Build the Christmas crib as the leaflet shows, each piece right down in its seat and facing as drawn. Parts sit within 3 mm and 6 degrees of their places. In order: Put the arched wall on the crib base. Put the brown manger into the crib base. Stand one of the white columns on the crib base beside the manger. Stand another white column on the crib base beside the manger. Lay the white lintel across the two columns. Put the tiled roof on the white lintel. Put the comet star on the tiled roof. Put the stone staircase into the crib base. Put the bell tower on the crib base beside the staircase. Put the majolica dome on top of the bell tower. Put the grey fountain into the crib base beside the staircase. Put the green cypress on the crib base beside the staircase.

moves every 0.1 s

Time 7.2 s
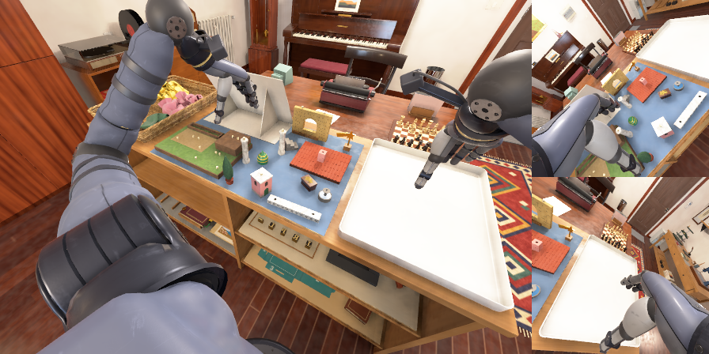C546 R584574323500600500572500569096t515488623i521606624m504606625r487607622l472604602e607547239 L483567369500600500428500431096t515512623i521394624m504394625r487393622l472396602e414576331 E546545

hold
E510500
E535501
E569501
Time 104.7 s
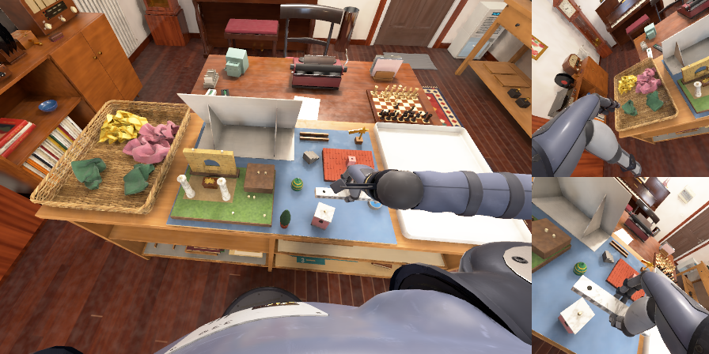C557 R559633320500600500505500600021t516527624i524563625m507563625r490542556l478541551e632561271 L370562291500600500519500402096t515512623i521394624m504394625r487393622l472396602e364570212 E489556

R483498504500501500500
R466496508
R460496510500501499500
R460497511
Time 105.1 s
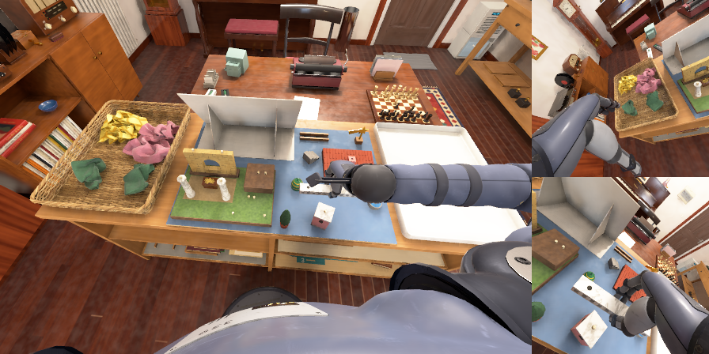C557 R545631323501600500507500600021t516527624i524563625m507563625r490542556l478541551e625570282 L370562291500600500519500402096t515512623i521394624m504394625r487393622l472396602e364570212 E489556

R460496510
R461495510
R461495510500501499500
R461496509e459515532
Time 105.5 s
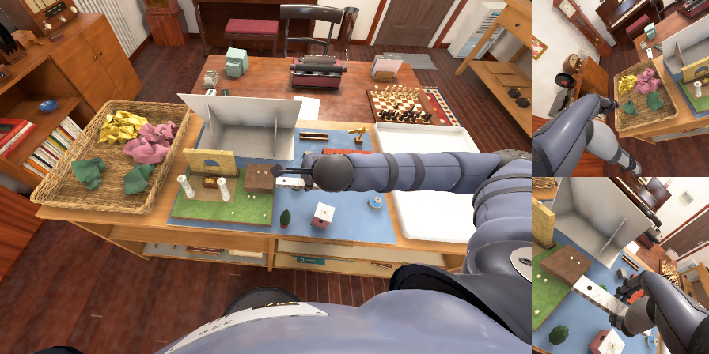C557 R528630328501600500508500600021t516527624i524563625m507563625r490542556l478541551e609580298 L370562291500600500519500402096t515512623i521394624m504394625r487393622l472396602e364570212 E489556

R460497509
R460497509
R460497508500501500500
R461497507
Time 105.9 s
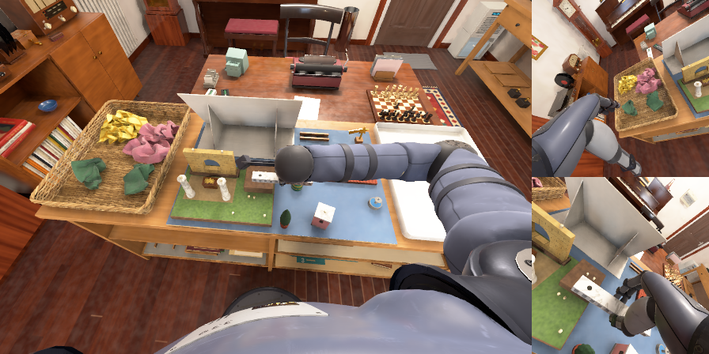C557 R511629332502600500509500600021t516527624i524563625m507563625r490542556l478541551e591586309 L370562291500600500519500402096t515512623i521394624m504394625r487393622l472396602e364570212 E489556

R461498506e458505516
R460499504501500500500
R460500503
R460500503
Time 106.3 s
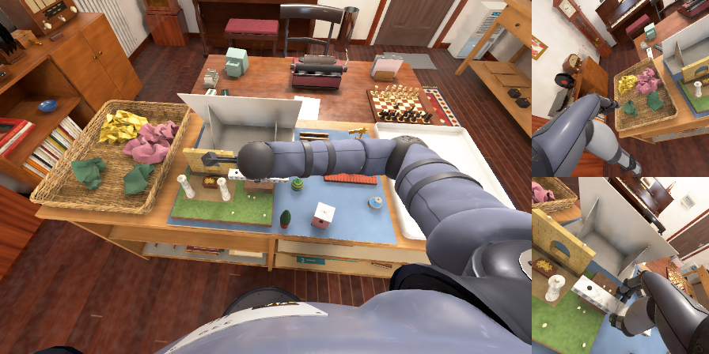C557 R494628334502600500509500600021t516527624i524563625m507563625r490542556l478541551e573588315 L370562291500600500519500402096t515512623i521394624m504394625r487393622l472396602e364570212 E489556

R460499504e460500507
R460499504
R460500504
R460500504
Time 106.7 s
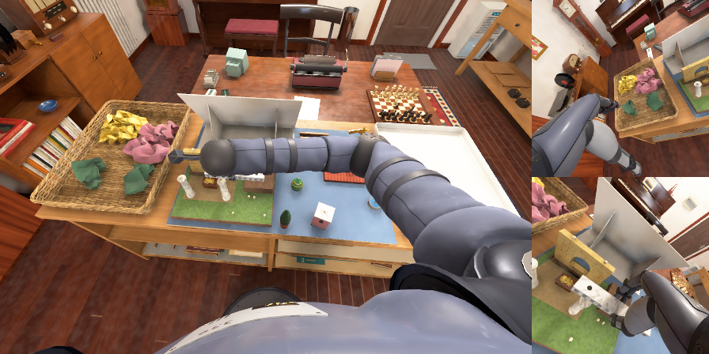C557 R476629336502600500509500600021t516527624i524563625m507563625r490542556l478541551e555589317 L370562291500600500519500402096t515512623i521394624m504394625r487393622l472396602e364570212 E489556

R461499504e462496499
R461499503
R460499503
R461502504e463489497
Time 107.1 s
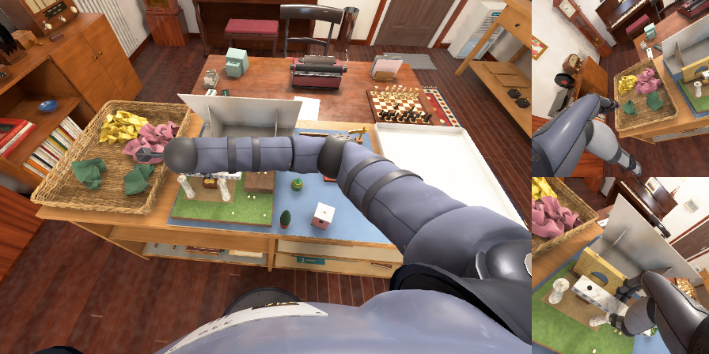C557 R458629338502600500509500600021t516527624i524563625m507563625r490542556l478541551e538588316 L370562291500600500519500402096t515512623i521394624m504394625r487393622l472396602e364571212 E489556

R468510503e470483500
R476517502e478485500
R488513501
R497504501
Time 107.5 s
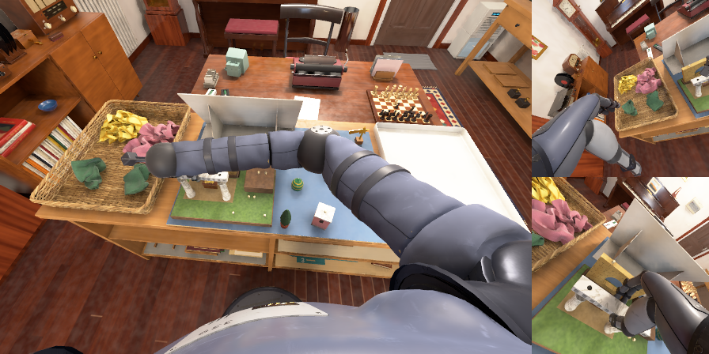C557 R450634339502600500509500600021t516527624i524563625m507563625r490542556l478541551e528582315 L370562291500600500519500402096t515512623i521394624m504394625r487393622l472396602e365570212 E489556

R501500500
hold
hold
hold
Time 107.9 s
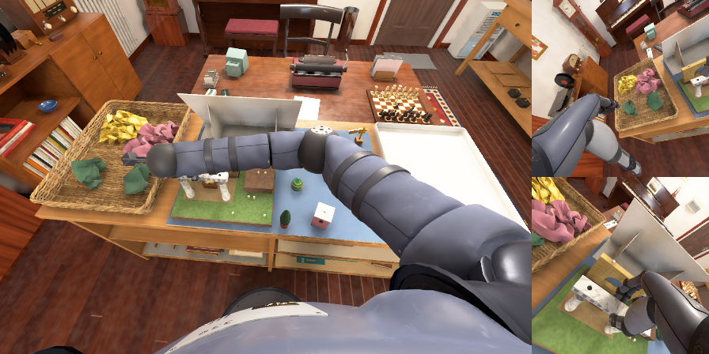C557 R450634339502600500509499600021t516527624i524563625m507563625r490542556l478541551e528582315 L370562291500600500519500402096t515512623i521394624m504394625r487393622l472396602e364570212 E489556

R500500500
R500501499
R500501499
R500501500
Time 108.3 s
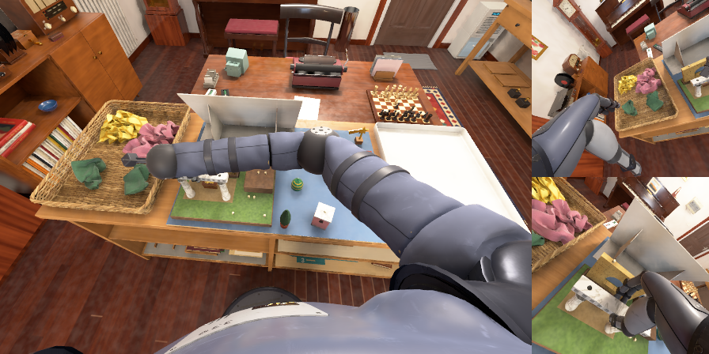C557 R450634338502600500509499600021t516527624i524563625m507563625r490542556l478541551e528582315 L370562291500600500519500402096t515512623i521394624m504394625r487393622l472396602e364570212 E489556

R500501500499500500500
R500502500
hold
R500501500
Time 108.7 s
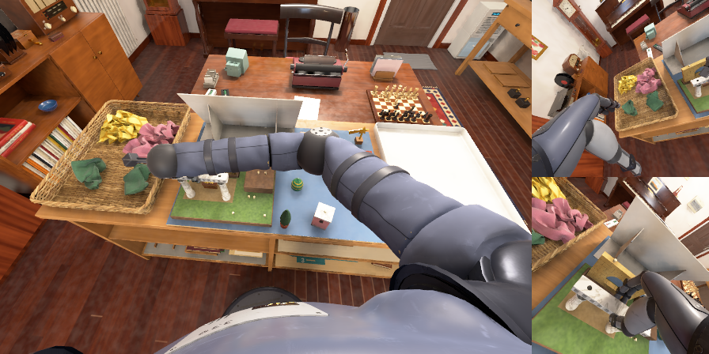C557 R450635339502600499509500600021t516527624i524563625m507563625r490542556l478541551e528583315 L370562291500600500519500402096t515512623i521394624m504394625r487393622l472396602e364570212 E489556

R500501499
R500501499
R500501500
hold
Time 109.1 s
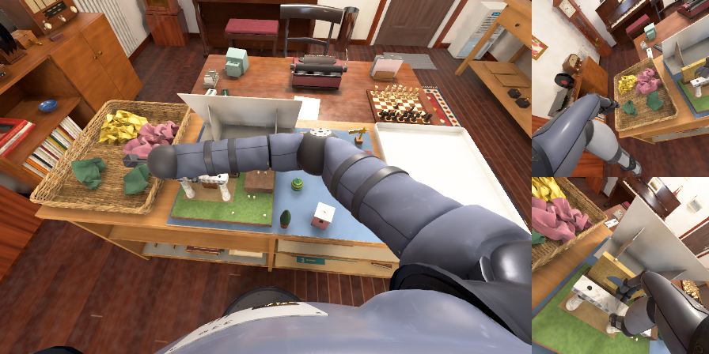C557 R450636338502600500509500600021t516527624i524563625m507563625r490542556l478541551e528583315 L370562291500600500519500402096t515512623i521394624m504394625r487393622l472396602e364570212 E489556

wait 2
R501500500
R501502500
R500503500
R500503500
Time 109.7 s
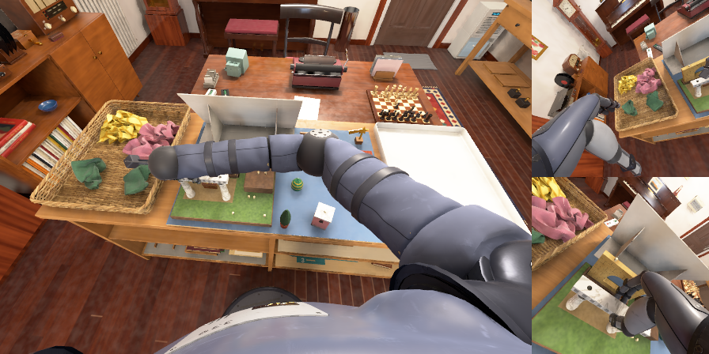C557 R450637339502600500509500600021t516527624i524563625m507563625r490542556l478541551e528583315 L370562291500600500519500402096t515512623i521394624m504394625r487393622l472396602e364570212 E489556

R500502499
R501503499
R501503500
R501502500
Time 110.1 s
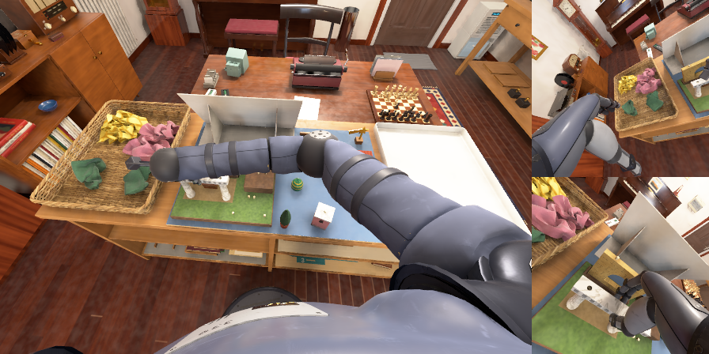C557 R450638338502600500509500600021t516527624i524563625m507563625r490542556l478541551e528584314 L370562291500600500519500402096t515512623i521394624m504394625r487393622l472396602e364570212 E489556

R500501500
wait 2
Rt502513497i498494499m499493497r500501500
Rt500505499i499498500m500498499
Rt500499500i500501500m500501500r500499500
Rt500498500i501502500m500502500r500499500
Rt500497500i501503500m500503500
Rt500496500i500504500m500504500
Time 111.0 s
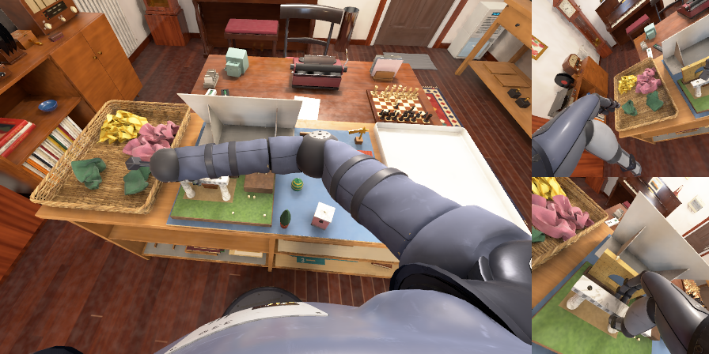C557 R450638338502600499509500600026t515525624i524565626m506565625r490542556l478541551e528584314 L370562291500600500519500402096t515512623i521394624m504394625r487393622l472396602e364570212 E489556

Rt500492500i500509500m500510500r500500503l500500503
Rt500495500r500499504l500499503
Ri500506500r500499507l501498506
Rl500499504
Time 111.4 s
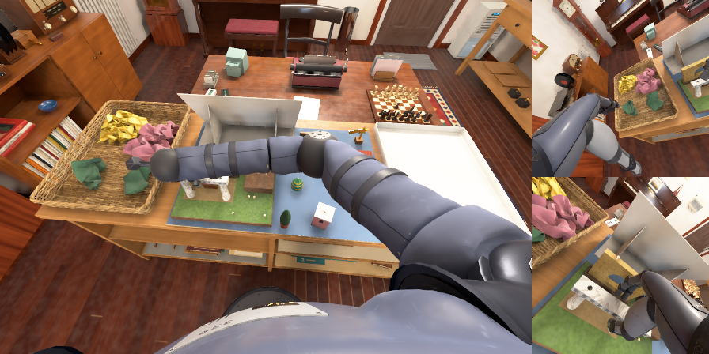C557 R450638338502600499509500600041t515519624i524574626m506575625r490541561l479540555e528584314 L370562291500600500519500402096t515512623i521394624m504394625r487393622l472396602e364570212 E489556

Rr500500504l500500503
Rl500500502
Rr500500502
Rl500499502
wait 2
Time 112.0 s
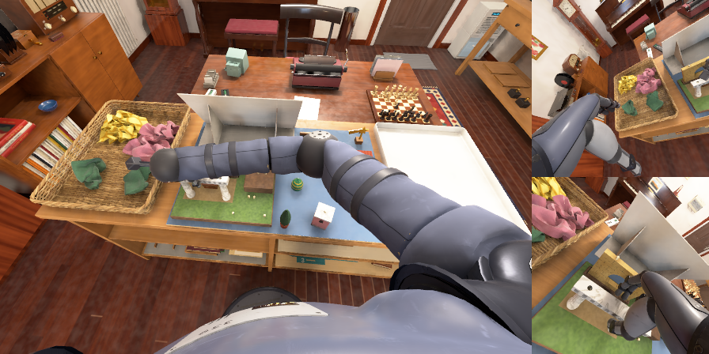C557 R450638338502600499509500600042t515518624i524575626m506575625r490541566l478539560e528584314 L370562291500600500519500402096t515512623i521394624m504394625r487393622l472396602e364570212 E489556

R502482500e503489506
R507465501
R521467504
R535480507500500500500
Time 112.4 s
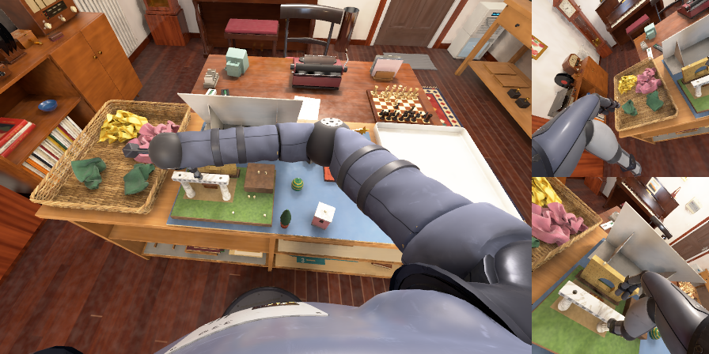C557 R456627340502600500509500600042t515518624i524575626m506575625r490541566l478539560e532579318 L370562291500600500519500402096t515512623i521394624m504394625r487393622l472396602e365570212 E489556

R544491509e543496511
R546498509
R546501508
R545501507500500500500
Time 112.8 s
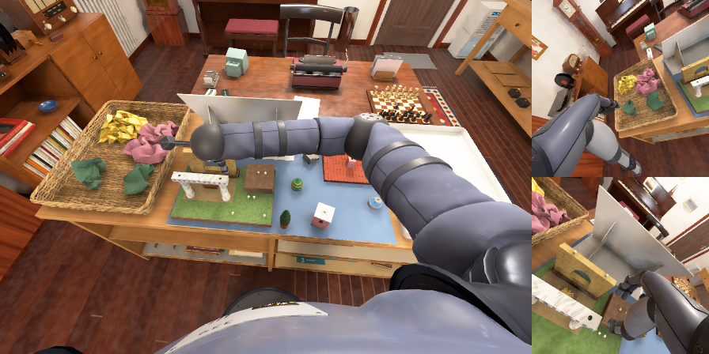C557 R475626343501600500509500600042t515518624i524575626m506575625r490541566l478539560e551579321 L370562291500600500519500402096t515512623i521394624m504394625r487393622l472396602e364571212 E489556

R544500508e546497500
R544500508
R545500508500501501500
R545501508e546494492
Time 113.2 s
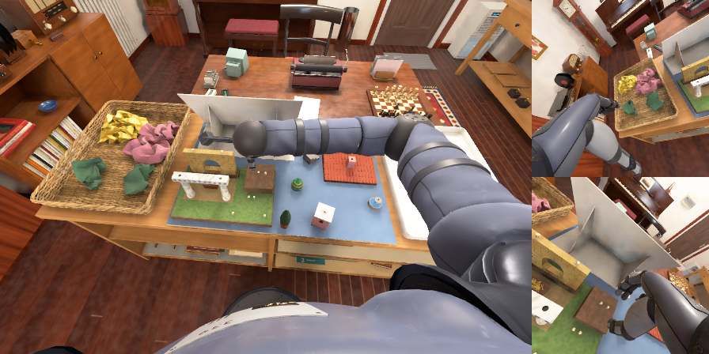C557 R495626346500600501509499600042t515518624i524575626m506575625r490541566l478539560e571578320 L370562291500600500519500402096t515512623i521394624m504394625r487393622l472396602e364571212 E489556

R545501508
R545501508
R545503509
R544504511
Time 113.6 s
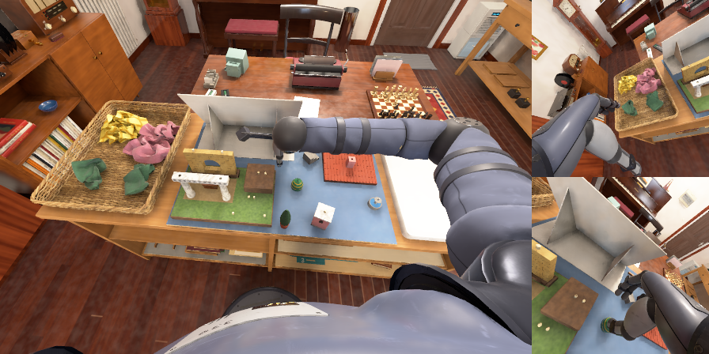C557 R514627350500600500509500600042t515518624i524575626m506575625r490541566l478539560e590576314 L370562291500600500519500402096t515512623i521394624m504394625r487393622l472396602e364571212 E489556

R544506512e537491481
R543508514
R543508514
R543508513
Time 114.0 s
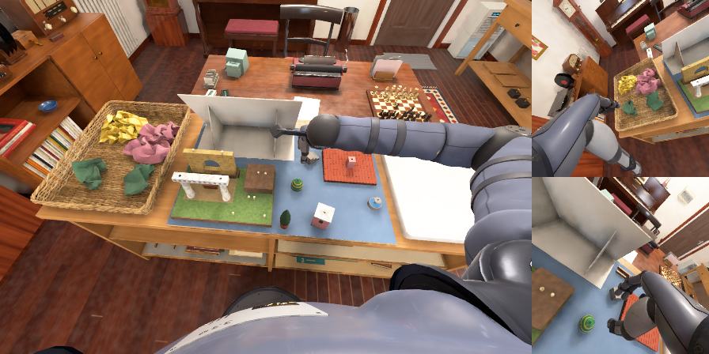C557 R533631356500600500509500600042t515518624i524575626m506575625r490541566l478539560e606573305 L370562291500600500519500402096t515512623i521394624m504394625r487393622l472396602e364571212 E489556

R542509513
R542509514e523490481
R542509514
R542509514
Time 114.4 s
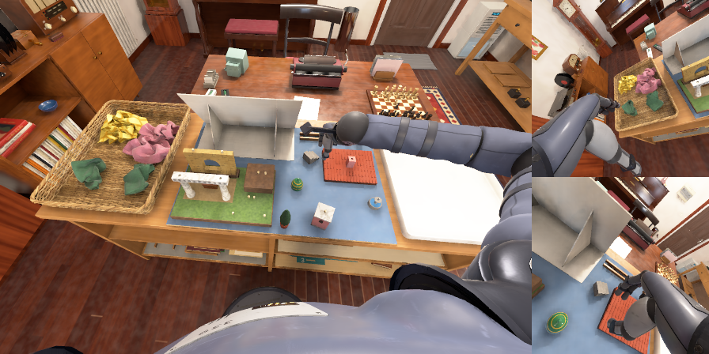C557 R551634362500600500509500600042t515518624i524575626m506575625r490541566l478539560e616569296 L370562291500600500519500402096t515512623i521394624m504394625r487393622l472396602e364571212 E489556

R542510514
R543509514
R543509514
R542510514
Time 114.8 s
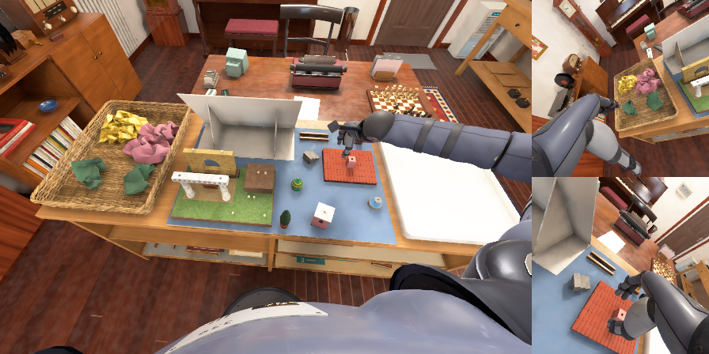C557 R570638368500600500509500600042t515518624i524575626m506575625r490541566l478539560e622566288 L370562291500600500519500402096t515512623i521394624m504394625r487393622l472396602e364570212 E489556

R539514514500500500500
R536520513
R526530510e498504502
R516536507
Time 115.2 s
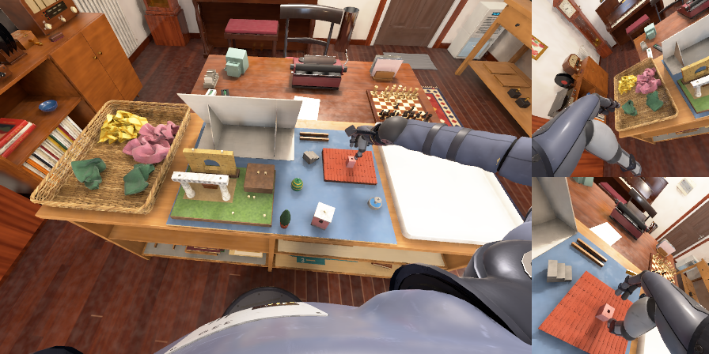C557 R584649373500600500509500600042t515518624i524575626m506575625r490541566l478539560e623567287 L370562291500600500519500402096t515512623i521394624m504394625r487393622l472396602e364570212 E489556

R507524504
R502509501
hold
hold
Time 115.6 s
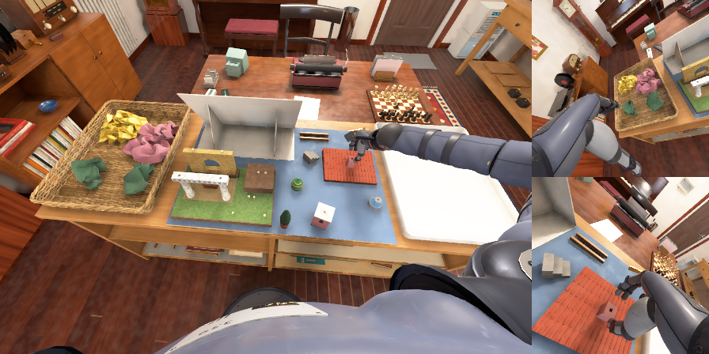C557 R585653373500600500509500600042t515518624i524575626m506575625r490541566l478539560e622569288 L370562291500600500519500402096t515512623i521394624m504394625r487393622l472396602e364570212 E489556

hold
hold
R500507500
R500514500
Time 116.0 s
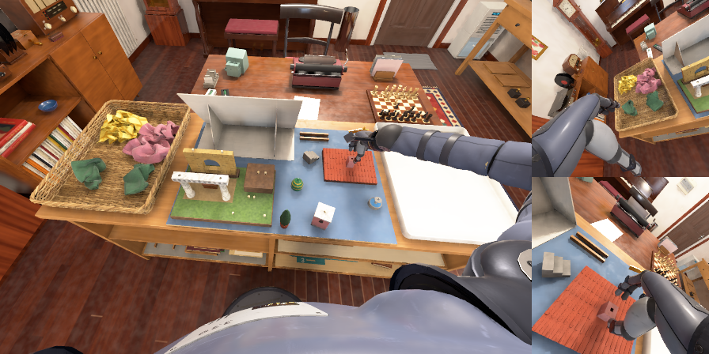C557 R585655373500600500509500600042t515518624i524575626m506575625r490541566l478539560e622569288 L370562291500600500519500402096t515512623i521394624m504394625r487393622l472396602e364570212 E489556

R501517500
R501517500
R500517500
R500516499
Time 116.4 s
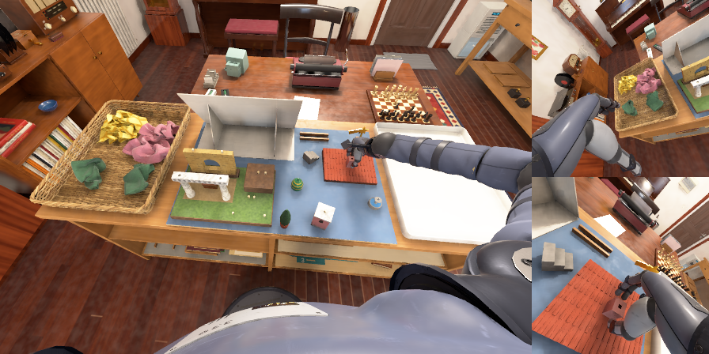C557 R585663373500600500509500600042t515518624i524575626m506575625r490541566l478539560e620573289 L370562291500600500519500402096t515512623i521394624m504394625r487393622l472396602e364570212 E489556

R500509499
hold
hold
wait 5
Rt500505500i499494500m500495500
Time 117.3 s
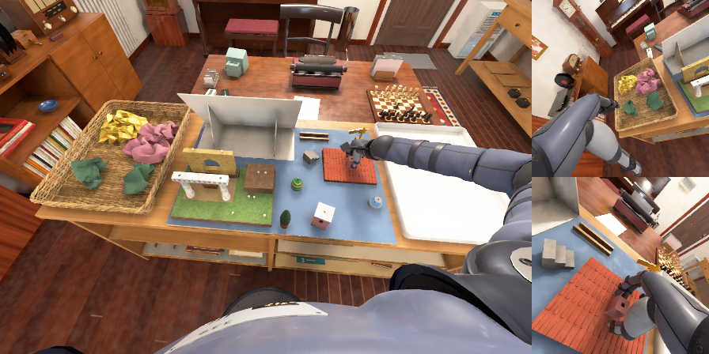C557 R585664373500600500509500600042t515518624i524575626m506575625r490541566l478539560e619574290 L370562291500600500519500402096t515512623i521394624m504394625r487393622l472396602e364570212 E489556

hold
Rt500505500i500494500m500495500
Rt500504500i500494500m500495500
Rt500504500i500494500m500495500
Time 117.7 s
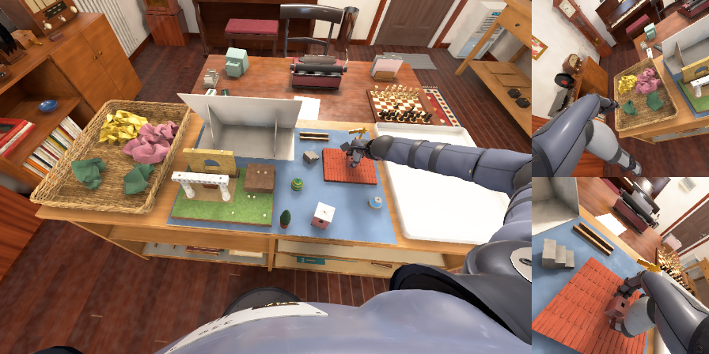C557 R585664373500600500509500600028t515525624i524566626m506568625r490541566l478539560e619574290 L370562291500600500519500402096t515512623i521394624m504394625r487393622l472396602e364570212 E489556

Rt500504500i500494500m500495500
Rt500504500i500494500m500495500
Rt499500500i500499500m500495500
Rt500505499i499496499m500498499
Rt501514496i499493497m500496497r500500498l501501498
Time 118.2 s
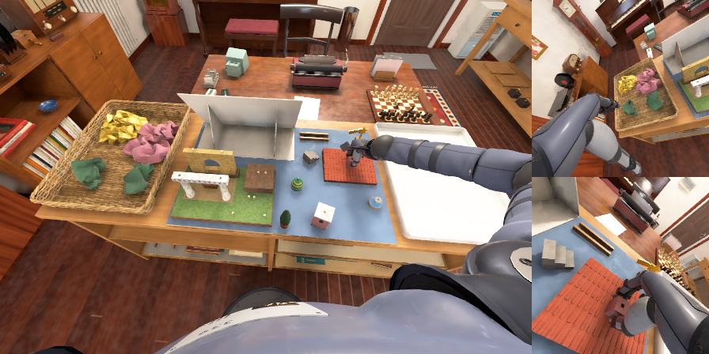C557 R585664373500600500509500600023t515526625i524563626m507564626r490541566l478539560e619574290 L370562291500600500519500402096t515512623i521394624m504394625r487393622l472396602e364570212 E489556

Rt502522493i499489496m499492496r500500497
Rt502523493i498488496m499491496l501501497
Rr500500497
R500494500r500500497l500500498
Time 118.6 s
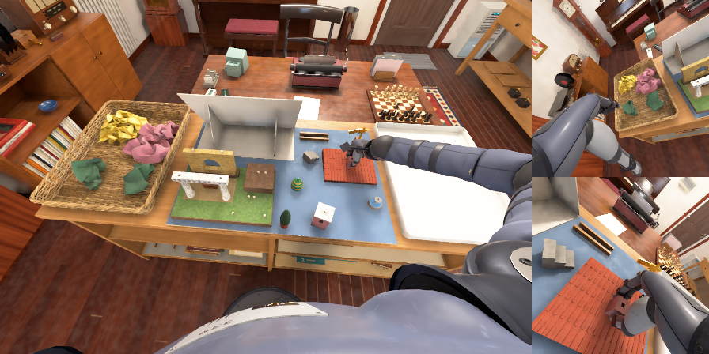C557 R585664373500600500509500600021t515528624i523563626m506564625r490541562l479540556e619574290 L370562291500600500519500402096t515512623i521394624m504394625r487393622l472396602e364570212 E489556

R500486500r500500497l500500498
R499479499r500500497l500500498
R498477496
R498477495r500501497l500501498
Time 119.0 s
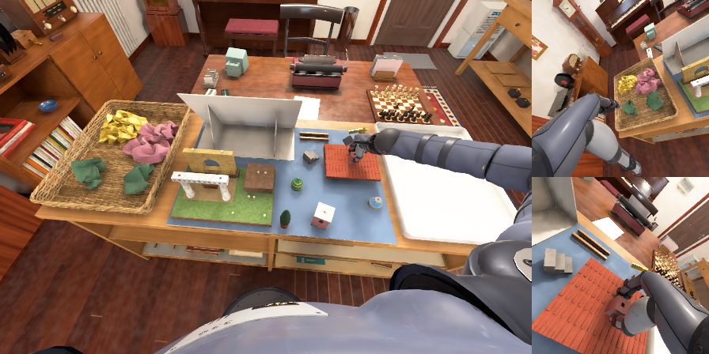C557 R584655372500600500509500600021t515528624i523563626m506564625r490541559l479540554e621571288 L370562291500600500519500402096t515512623i521394624m504394625r487393622l472396602e364570212 E489556

R497477494
R497483496
R499492498r499501498l500501498
hold
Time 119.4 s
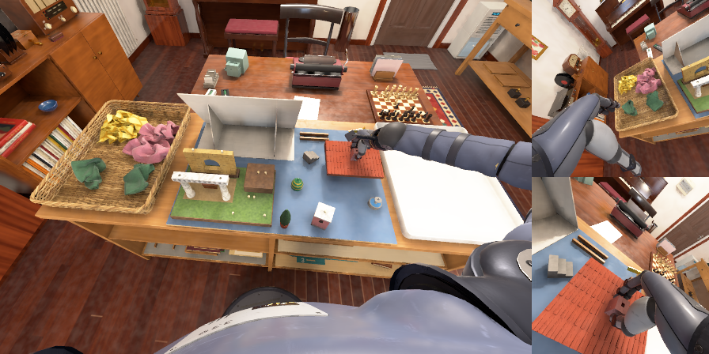C557 R584650371500600500509500600021t515528624i523563626m506564625r490542557l478542552e624568286 L370562291500600500519500402096t515512623i521394624m504394625r487393622l472396602e364570212 E489556

hold
hold
R499499500
R498497499
R492486492
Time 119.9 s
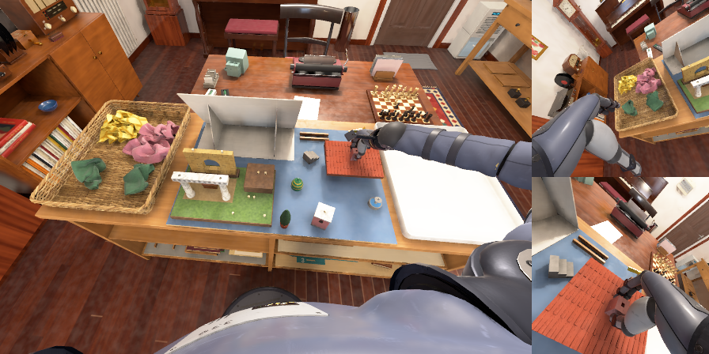C557 R583649370500600500509500600021t515528624i523563626m506564625r490542556l478542551e624568285 L370562291500600500519500402096t515512623i521394624m504394625r487393622l472396602e364570212 E489556

R487474485
R484468482501500501500
R483467482e507486492
R482468483
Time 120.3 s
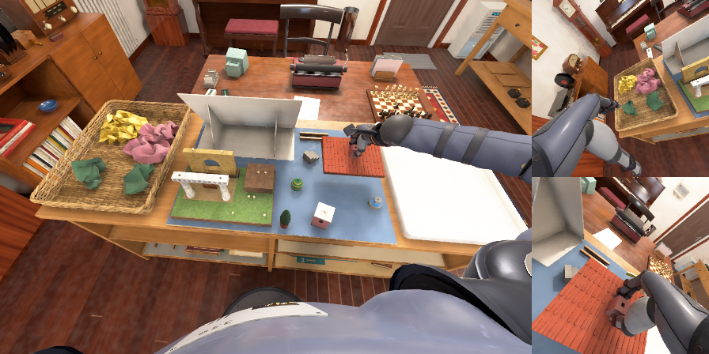C557 R576635363499600501509499600021t515528624i523563626m506564625r490542556l478542551e627563282 L370562291500600500519500402096t515512623i521394624m504394625r487393622l472396602e364570212 E489556

R480470484
R476474484
R472476486
R468481488500500501500
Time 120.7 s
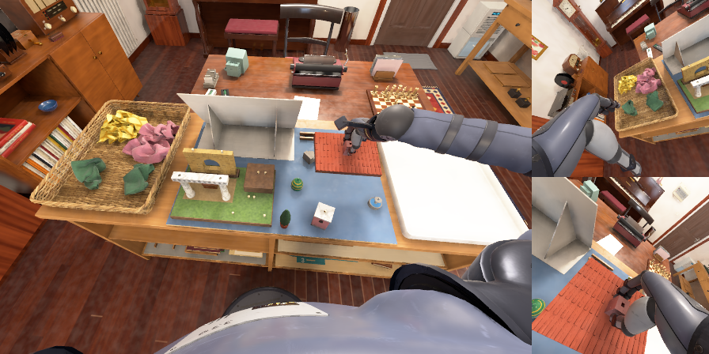C557 R565625356499600501509499600021t515528624i523563626m506564625r490542556l478542551e627561282 L370562291500600500519500402096t515512623i521394624m504394625r487393622l472396602e364570212 E489556

R464486491
R462491493
R461493494
R461494494e479506527
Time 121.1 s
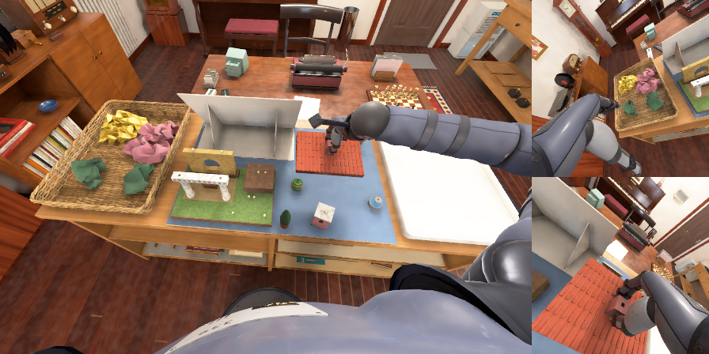C557 R548621353498600501510499600021t515528624i523563626m506564625r490542556l478542551e621564291 L370562291500600500519500402096t515512623i521394624m504394625r487393622l472396602e364570212 E489556

R461494494
R462493494
R462493494
R462493494
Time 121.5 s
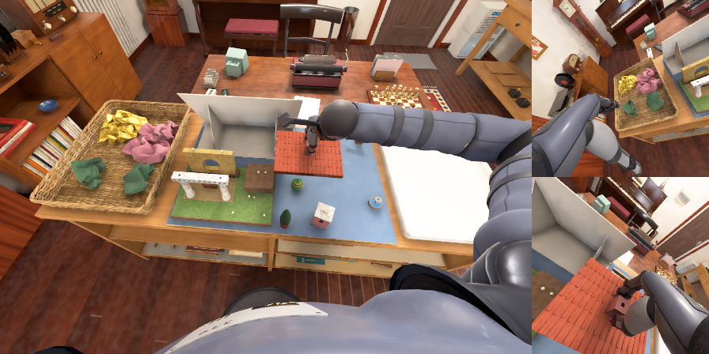C557 R532618351498600501510499600021t515528624i523563626m506564625r490542556l478542551e610567302 L370562291500600500519500402096t515512623i521394624m504394625r487393622l472396602e364570212 E489556

R462493494
R462493495e467503523
R462494495
R461496496
